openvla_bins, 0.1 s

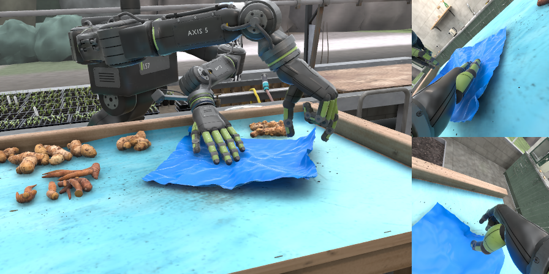R 191 -9 671, -3 94 34, 96 13 -25, 30, tips 15 16 125, 15 78 125, 6 43 74, -10 40 66, -21 39 60. L 9 63 830, 11 99 10, -27 -7 96, 30, tips 55 -104 74, 26 -142 98, 4 -155 101, -17 -144 99, -39 -123 85. Camera 1181, -5 -95 -31

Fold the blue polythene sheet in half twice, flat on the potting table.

128 128 128 128 128 128 79 128 128 128 128 128 128 128 128 128 128 128 128 128 128 128 128 128 128 128 128 128 77 128 128 128 128 128 128 128 128 128 128 128 128 128 128 128
